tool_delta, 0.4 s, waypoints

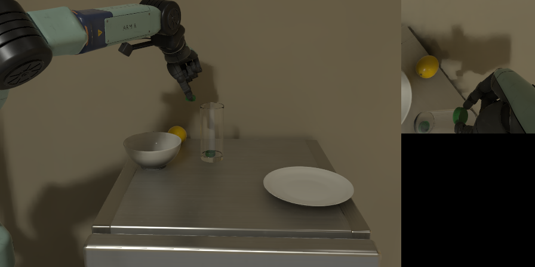R -32 260 1060, 36 93 1, -3 -1 100, 12, tips 15 27 124, 15 64 126, 6 45 65, -10 41 58, -22 41 52. Camera 449, 0 33 94, 100 1 0

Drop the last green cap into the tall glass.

R458509525503503508488t501508499i501492498m500500500r500499501l501499501
